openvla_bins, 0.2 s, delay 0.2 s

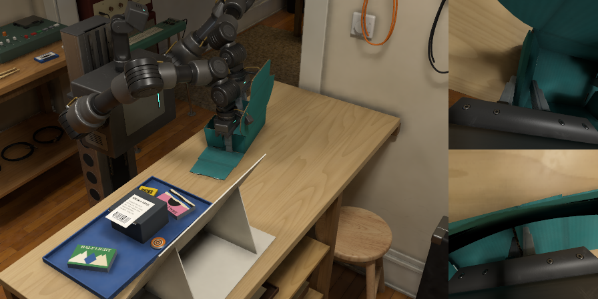R 19 -6 1813, 7 83 55, -40 53 -75, 2. L 69 -143 1956, 18 88 44, -40 47 -79, 29. Base. Camera 1879, -1 -83 -56

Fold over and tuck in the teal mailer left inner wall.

128 128 128 128 128 128 1 127 129 126 129 129 126 105 128 128 128
